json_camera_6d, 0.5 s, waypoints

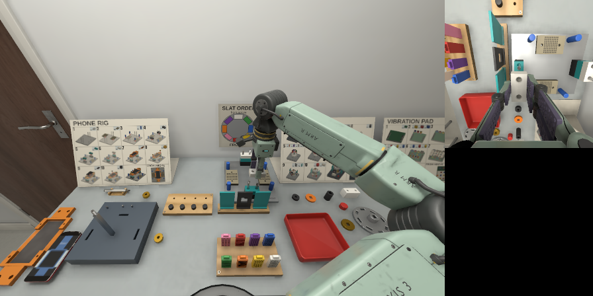R 127 81 557, 0 81 59, 1 -59 81, 27. Base. Head 0 36. Camera 558, 0 -81 -59
{"arm": {"position": [0.127, 0.081, 0.557], "rotation": [-1.000, -0.005, 0.003, 0.006, -0.589, 0.808], "gripper": 0.027}, "base": [0.000, 0.000, 0.000], "head": [0.001, 0.628]}

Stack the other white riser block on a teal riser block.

{"arm": {"position": [0.119, 0.111, 0.579], "rotation": [-1.000, -0.006, 0.003, 0.006, -0.589, 0.808], "gripper": 0.018}, "base": [0.000, 0.000, 0.000], "head": [0.002, 0.629]}
